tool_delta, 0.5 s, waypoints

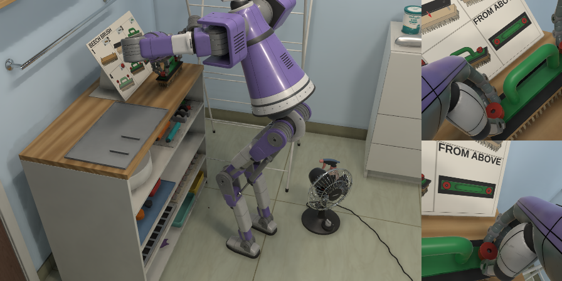R -202 1012 2105, -14 98 -11, -63 0 78, 20, tips 14 29 124, 23 65 125, 6 63 125, -10 40 63. L -255 1013 1951, 10 99 14, 82 0 -57, 20, tips 16 -28 124, 24 -63 125, 6 -63 125, -10 -40 61. Base. Camera 1081, -2 59 81, 100 3 0

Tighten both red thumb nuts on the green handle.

R502502500493499537505t500496500i500502500m500503500r500500501 L499498500494501537504t500501500i500497500m500498500r500500501 B500500500
